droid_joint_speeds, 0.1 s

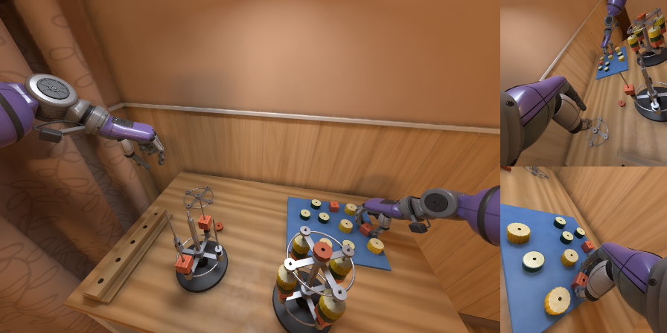R joints 102 70 -120 85 110 -24 -26, 487 -379 37, 0 -1 -100, 89 46 0, 24, tips 15 28 124, 24 67 125, 6 67 124, -10 41 61. L joints -55 120 64 81 139 -56 -64, 524 261 261, 13 -10 -99, -36 92 -14, 10, tips 15 -29 124, 15 -65 125, 7 -43 74, -10 -40 66. Torso joints 520. Base. Camera 115 0 533, 82 0 -57, 0 -100 0

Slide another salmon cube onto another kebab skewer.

[0.00, 0.00, 0.00, 0.00, 0.00, 0.00, 0.00, 0.90, 0.000, 0.000, 0.000, 0.000, 0.000, 0.000, 0.000, 0.000, 0.000, 0.000, 0.000, -0.019, 0.00, 0.00, 0.00, 0.00, 0.00, 0.00, 0.00, 0.90, 0.000, 0.000, 0.000, 0.000, 0.000, 0.000, 0.000, 0.000, 0.000, 0.000, 0.000, 0.000, 0.000, 0.000, 0.000, 0.00]
